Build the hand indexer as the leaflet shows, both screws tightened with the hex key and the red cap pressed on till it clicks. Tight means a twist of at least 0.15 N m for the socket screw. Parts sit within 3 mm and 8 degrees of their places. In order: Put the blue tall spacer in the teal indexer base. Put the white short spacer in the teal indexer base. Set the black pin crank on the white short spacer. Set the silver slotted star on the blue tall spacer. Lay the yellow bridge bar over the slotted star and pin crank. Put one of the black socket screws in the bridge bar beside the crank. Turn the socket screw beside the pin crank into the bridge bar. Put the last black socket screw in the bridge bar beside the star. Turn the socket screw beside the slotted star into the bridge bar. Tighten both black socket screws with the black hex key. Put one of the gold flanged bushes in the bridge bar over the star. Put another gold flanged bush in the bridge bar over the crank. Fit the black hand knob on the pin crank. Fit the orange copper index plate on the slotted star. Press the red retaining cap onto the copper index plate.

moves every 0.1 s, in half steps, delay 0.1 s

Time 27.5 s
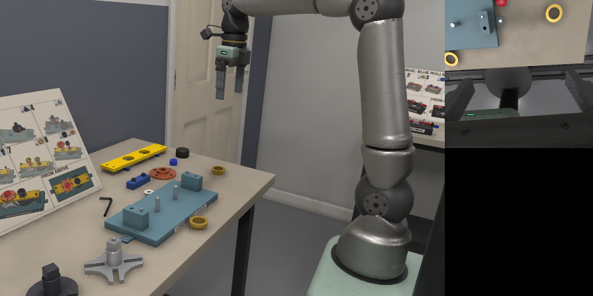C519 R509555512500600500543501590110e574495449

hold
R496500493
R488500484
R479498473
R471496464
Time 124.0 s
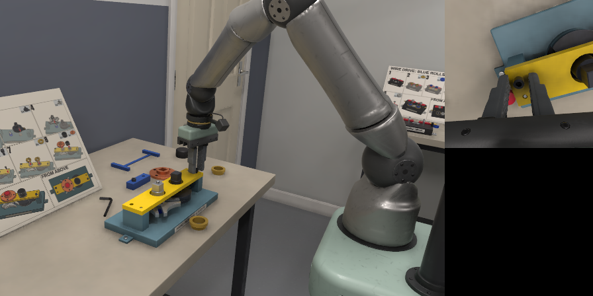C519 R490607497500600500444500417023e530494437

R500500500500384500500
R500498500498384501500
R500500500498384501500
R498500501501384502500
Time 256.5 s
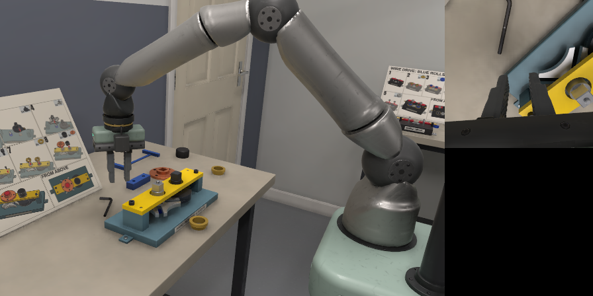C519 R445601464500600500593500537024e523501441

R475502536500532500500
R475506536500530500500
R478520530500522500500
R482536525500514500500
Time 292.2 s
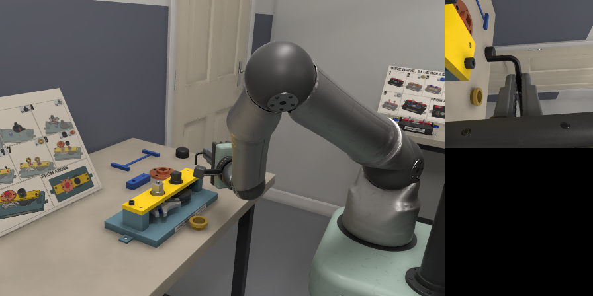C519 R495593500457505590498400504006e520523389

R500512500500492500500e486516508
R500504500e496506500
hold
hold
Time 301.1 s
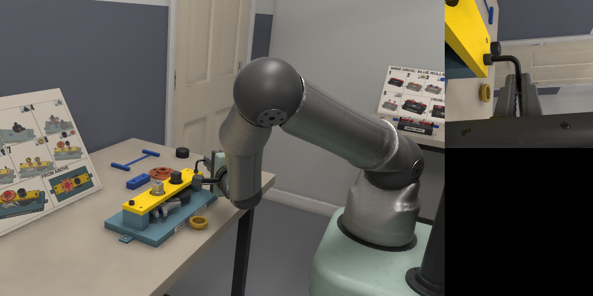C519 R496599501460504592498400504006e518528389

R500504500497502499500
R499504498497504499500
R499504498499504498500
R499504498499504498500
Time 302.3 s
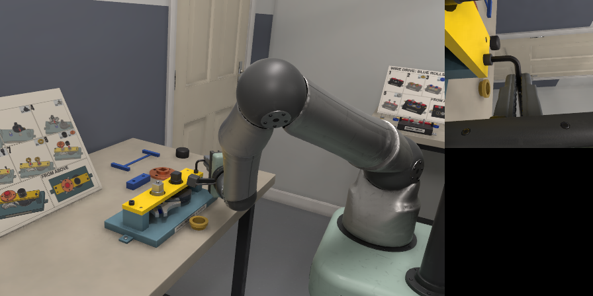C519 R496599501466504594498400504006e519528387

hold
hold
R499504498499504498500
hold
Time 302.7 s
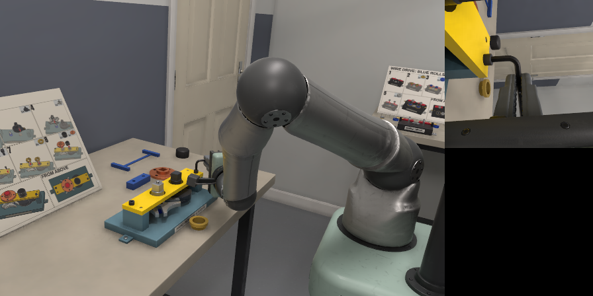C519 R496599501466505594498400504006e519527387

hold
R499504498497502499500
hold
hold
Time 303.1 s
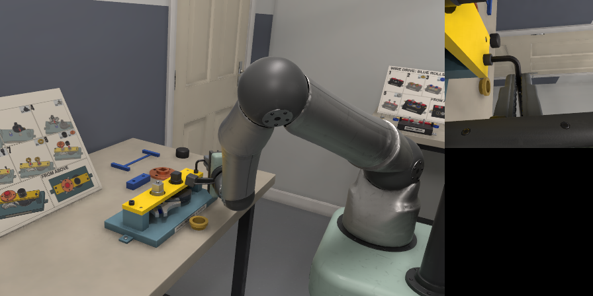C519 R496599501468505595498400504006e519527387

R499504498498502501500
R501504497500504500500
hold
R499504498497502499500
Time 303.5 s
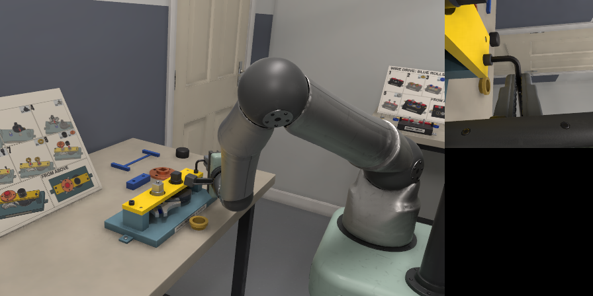C519 R496599501469504595498400504006e519527387

hold
hold
R500504500
R501504497500502500500
R501502497500504500500
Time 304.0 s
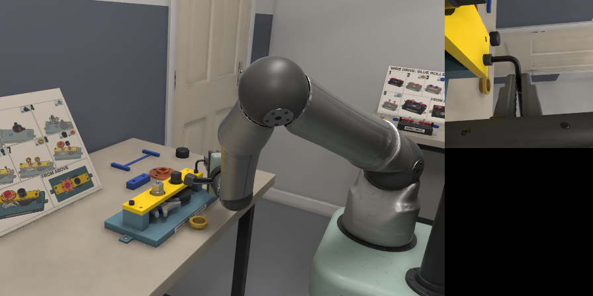C519 R496599501470505595498400504006e520527387

R501502497497504499500
R501502497497504499500
hold
R501504497500504500500
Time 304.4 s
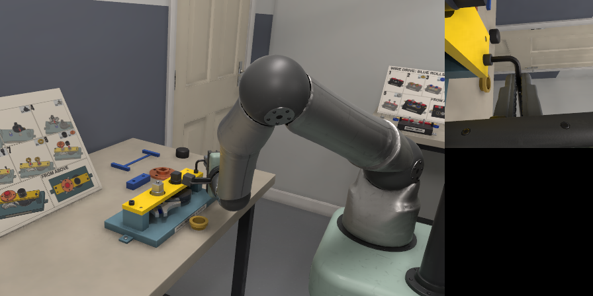C519 R496599501472505596498400505006e520526387

hold
R501502497497504499500
R501502497497504499500
hold
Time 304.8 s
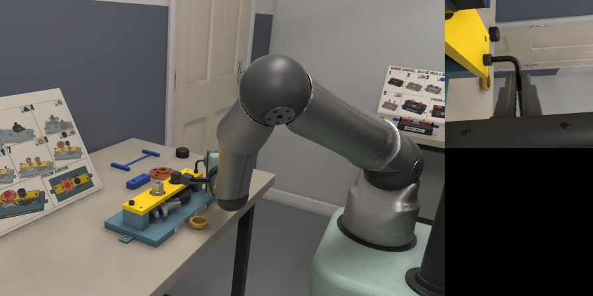C519 R497599500474505597498400505006e520526387

hold
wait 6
R501504497500502500500
hold
R501504497498504501500
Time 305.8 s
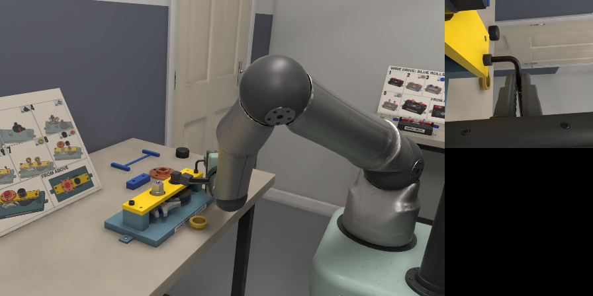C519 R497599500475505597498400504006e520526387

R502504496
hold
R500502496499502498500
R501504495499504498500
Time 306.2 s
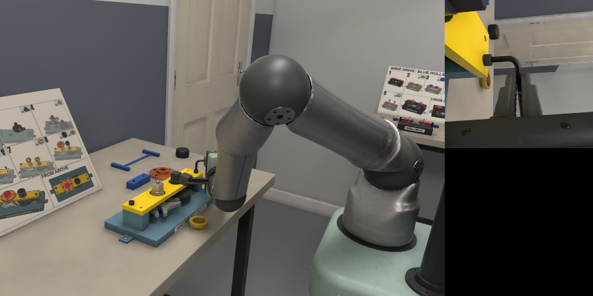C519 R497599500477505597499400504006e520526387

hold
hold
hold
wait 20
R501502495497502499500
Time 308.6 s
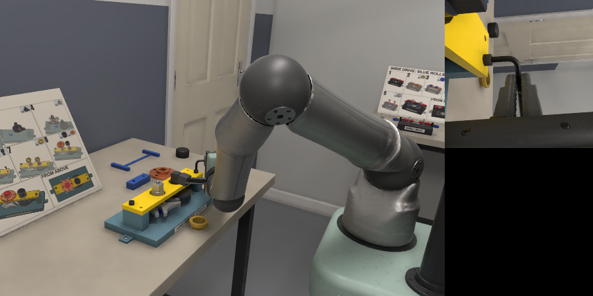C519 R497599500478505597498400504006e520526387

hold
R501502495498502501500
R501502495500502500500
R500504493500502500500
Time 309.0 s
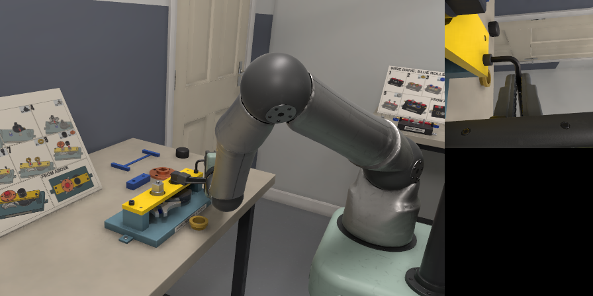C519 R497599500479505598498400505006e520526387

hold
hold
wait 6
R500504496498498501500
R501504497498496501500
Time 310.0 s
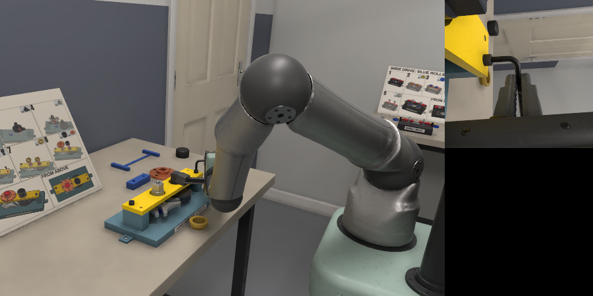C519 R497599500480505598499400504006e520526387

R501504497499496498500
R501504497499496498500
R498502497e503504493
R499502498497498499500
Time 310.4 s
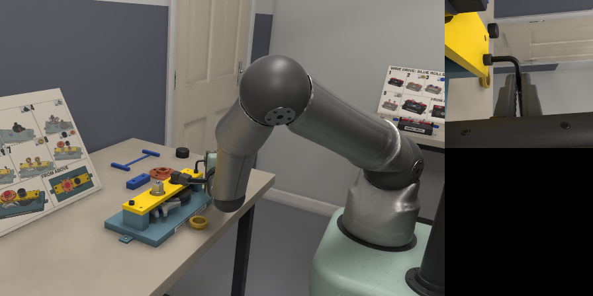C519 R497599500477504597499400504006e520526387

hold
hold
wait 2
R501500497
R501498497
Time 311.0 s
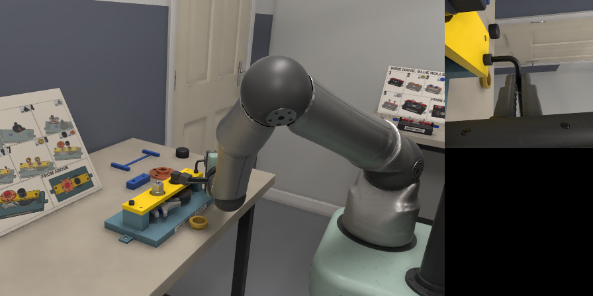C519 R497599500477505597499400505006e520527386

R499496498
hold
R499494498
R499494498
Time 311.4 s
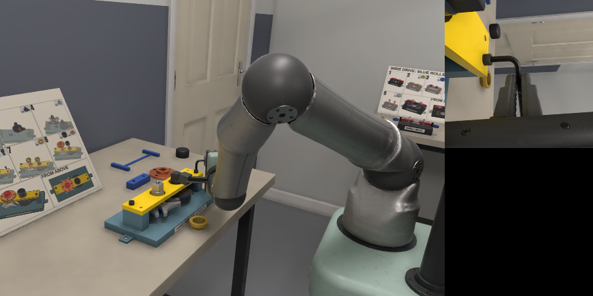C519 R497598500477506597498400506006e521526386

R499494498
R499494498
R499494498
R502496499
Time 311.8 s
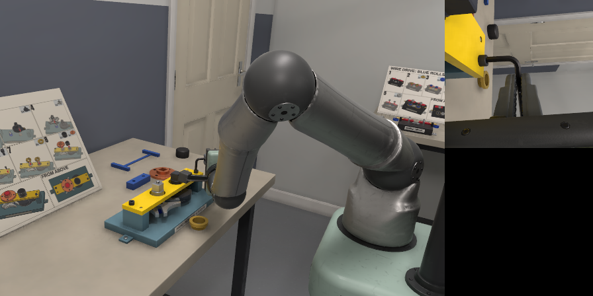C519 R496597500477506597498400505006e521525386

R500496500
R500496500
hold
hold
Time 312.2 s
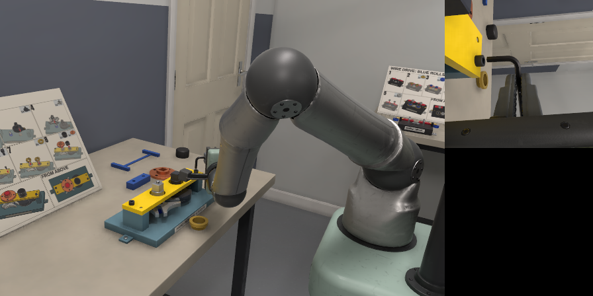C519 R497596500477506597499400506006e522524386

hold
R500492500
R500482500
R500470500
R498462501
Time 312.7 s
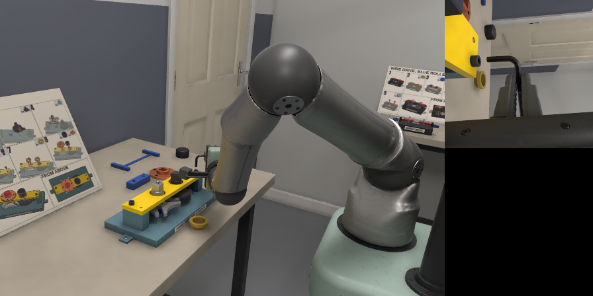C519 R497594500477506597498400506006e523522387

R498452501
R496448500e533456504
R489468497494508506500e526464505
R480492494484516512500e517470513
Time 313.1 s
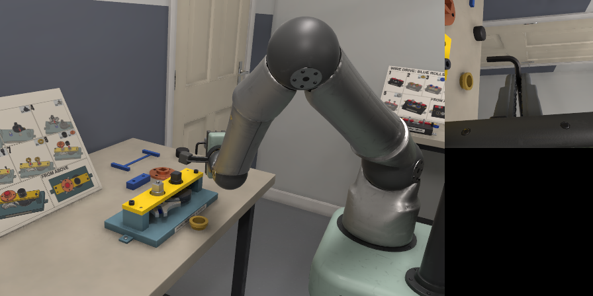C519 R496586500477506597498400506006e529512388

R474504492481518514500
R477506493479518512500
R477508493479518512500
R476506491478520513500
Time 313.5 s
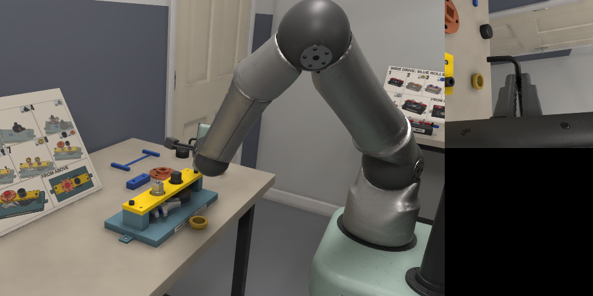C519 R492584499487516598508402517006e532506392

R473504491479520512500
R476504491481518514500
R476506491481518514500
R476504491479518512500
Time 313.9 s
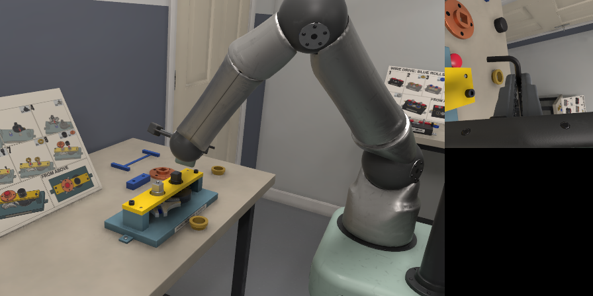C519 R486585496500532595523408531006e533501400

R474504492479518512500
R476506491479518512500
R475506489479518515500
R474504488479520515500
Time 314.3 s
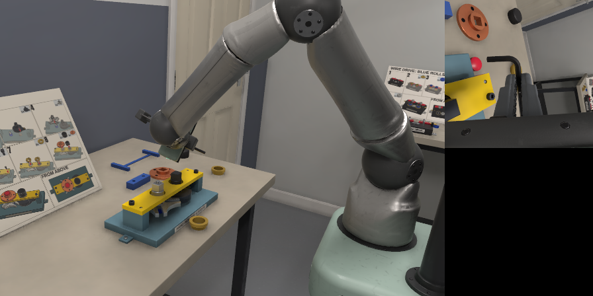C519 R481586495508545589535415540006e532498408

R476504487479520512500
R477506488479518512500
R475506489481518514500
R472504489481518514500
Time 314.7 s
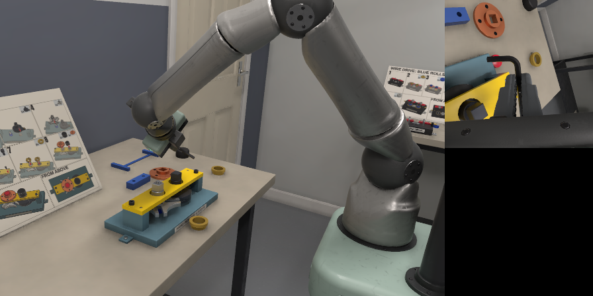C519 R475587492515560579550427546006e530497415

R471504487479518512500
R473504486479518512500
R471506487479518512500
R471506487481520514500
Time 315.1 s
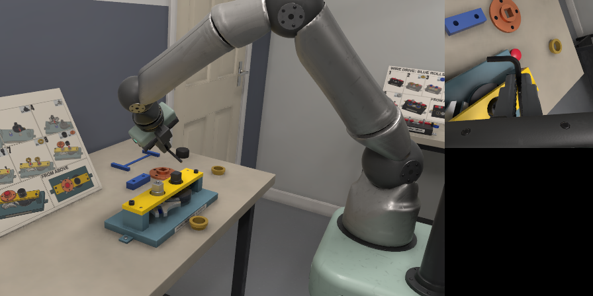C519 R469588489519574564566442548006e528497421

R471506487479520515500
R472504489478518513500
R472502489479518512500
R473504486481518514500
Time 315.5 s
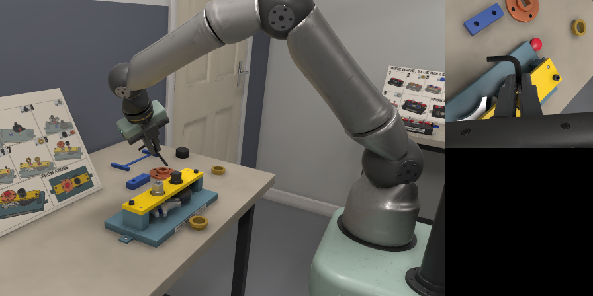C519 R462589486519585548578457545006e526499428

R470504485481518514500
R468502486479518512500
R468502486479518512500
R470504485479520515500
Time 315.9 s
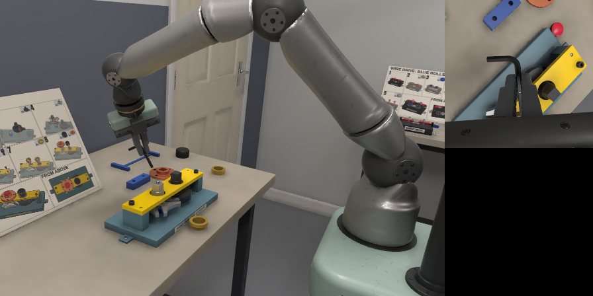C519 R457590483516593534587470540006e524500433

R471504487479520515500
R471502487481518514500
R471500487481518514500
R471500487479518512500
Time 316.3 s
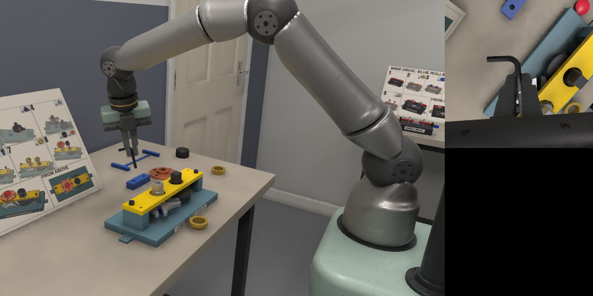C519 R449591480509598515595487528006e522502439

R469500488479518512500
R468502486479520515500
R468500486479520515500
R470504490482516513500
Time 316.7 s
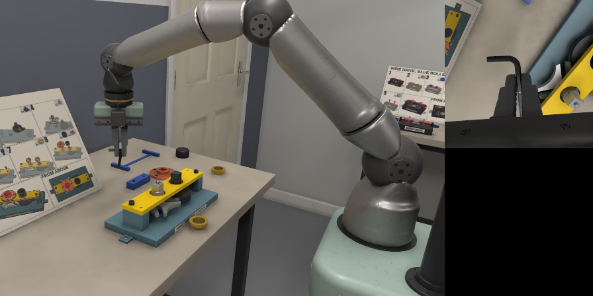C519 R442591477500600499599501515006e521504444

R480524494488510507500
R493548500
R497560502
R497560502
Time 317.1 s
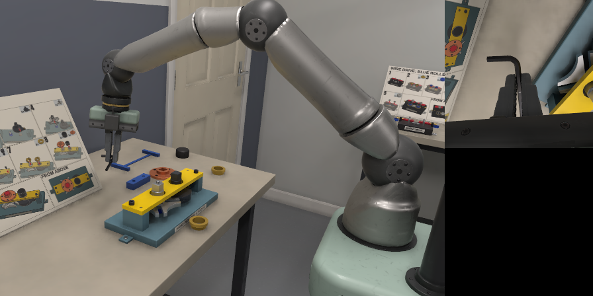C519 R438597476494599490600507506006e519507448

R497560502
R495558503
R497558502
R498558501
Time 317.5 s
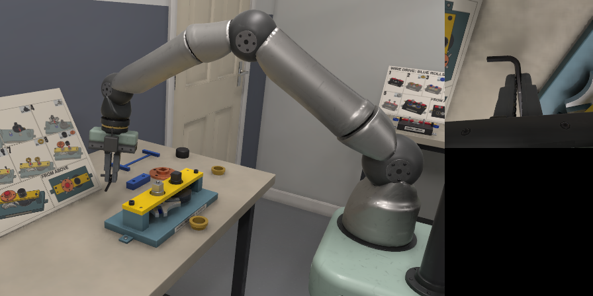C519 R437610476494599490600507506006e515513449

R498552501
R497542502
R497528502
R499520498
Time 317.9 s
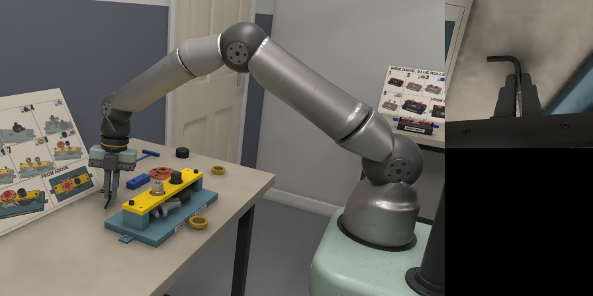C519 R436621476493599490600507506006e511518450

hold
R500502500
hold
hold
hold
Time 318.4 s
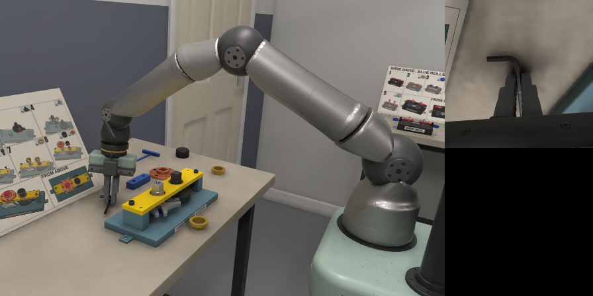C519 R436624476493599490600507506006e511520450

R500502500
hold
R500502500
R500502500
R500504500
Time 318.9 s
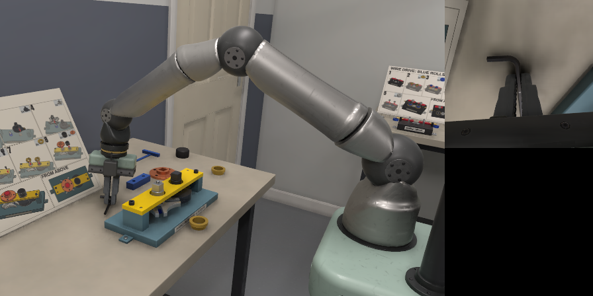C519 R436624476493599490600507506006e511520451

hold
hold
R500502500
hold
hold
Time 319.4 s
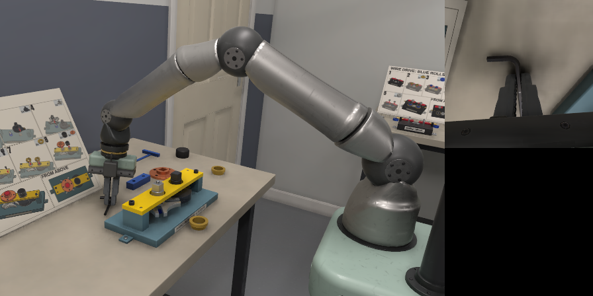C519 R436625476493599490600507506006e510520451

R500502500
hold
R500500500
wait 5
R500500500500500500515
R500500500500500500512
hold
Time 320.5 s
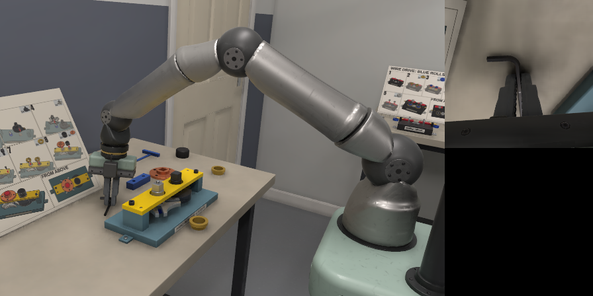C519 R436625476493599490600507506019e510520451

hold
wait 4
R500492500
R500484500500500500503
R498474501
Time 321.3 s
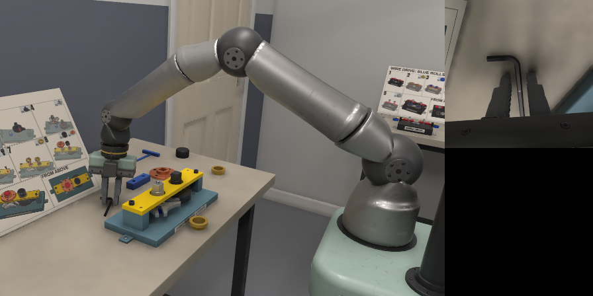C519 R436625476493599490600507506018e510520451

R497468499
R500466500
R500466500
R500474500
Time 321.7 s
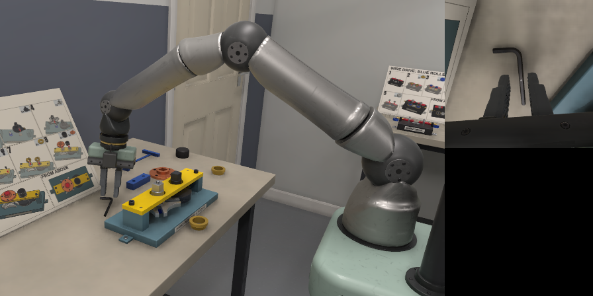C519 R436618476493599490600507506021e512517450

R502482499
R501492502
R501498502
hold
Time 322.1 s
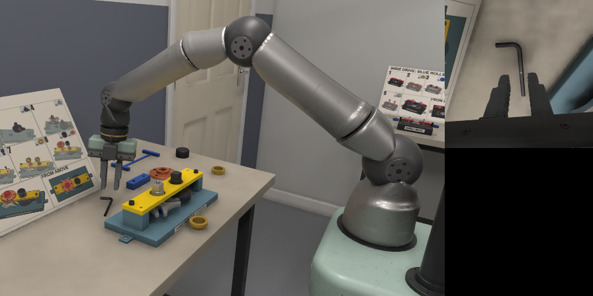C519 R436614476493599490600507506021e513515450

hold
R505492497500496500504
R513482494502490499509
R519470493504486500500
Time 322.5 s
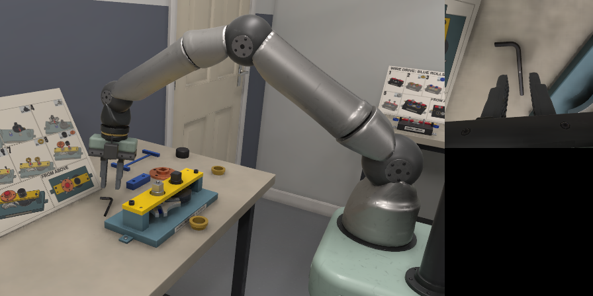C519 R437613476494599490599507509030e514514450

R525462492504482500507
R532452490505478497500
R538444489507474496508
R541440487507472496500
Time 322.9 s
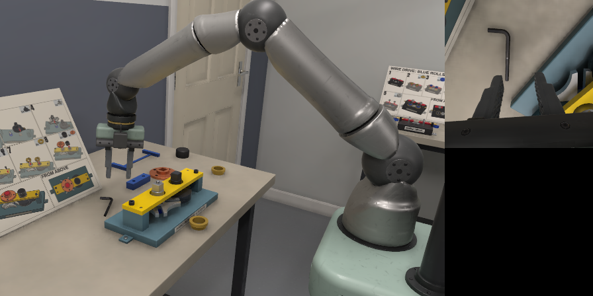C519 R443603474496600493597505524045e519506447

R544444487507472496503
R548466487503472498500
R553490484502472499500
R558500484502472499500
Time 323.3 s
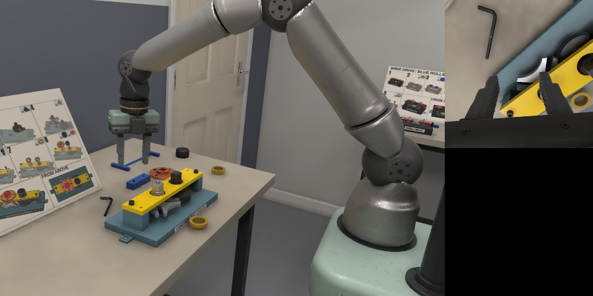C519 R454594471499600497589503545048e529496444

R560502483502472499505
R560502483503472501500
R558502479502470499500
R559502478502470499500
